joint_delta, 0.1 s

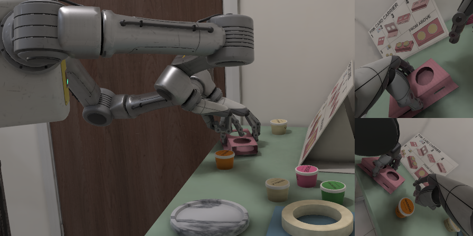R joints 84 16 -90 98 -144 87 -70, 552 101 881, 16 0 -99, 99 -4 16, 0, tips 27 85 102, 31 118 131, 5 44 71, -11 41 63. L joints 21 33 -28 105 22 -66 27, 661 242 832, 9 -2 -100, -96 25 -9, 82, tips 11 -3 134, 25 -101 136, 7 -100 135, -11 -100 131. Torso joints 751. Base. Camera 107 -1231 1334, 23 94 -26, 97 -25 -6

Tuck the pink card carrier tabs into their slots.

R497566494538518484498500t500500500i500500500m500500499r500500500 L511510508522514472505511t500504500i500494500m500497500r500497500
